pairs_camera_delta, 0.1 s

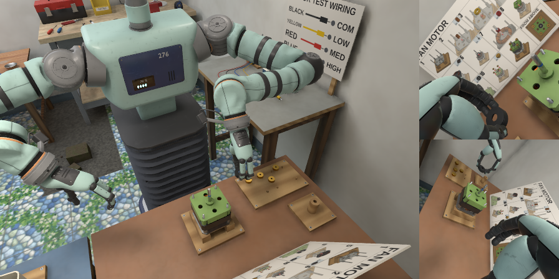R -251 135 550, 5 75 66, 100 2 -9, 65, tips 12 1 104, 20 78 105, 5 79 105. L 80 81 662, 5 75 66, -36 -61 71, 22, tips 13 -23 105, 20 -57 106, 5 -57 105. Base. Camera 664, -5 -75 -66

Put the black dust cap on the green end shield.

R: position x=+0 y=+0 z=+0 grip=+1 thumb thumb_x=+0 thumb_y=+0 thumb_z=+0 index index_x=+0 index_y=+1 index_z=+0 middle middle_x=+0 middle_y=+0 middle_z=+0 | L: position x=-31 y=-5 z=-30 rotation rx=-0.3 ry=+1.4 rz=+1.4 grip=-15 thumb thumb_x=+1 thumb_y=-11 thumb_z=-2 index index_x=-1 index_y=+6 index_z=-1 middle middle_x=+0 middle_y=+6 middle_z=-2 | base forward=+0 left=+0 turn_left=+0.0
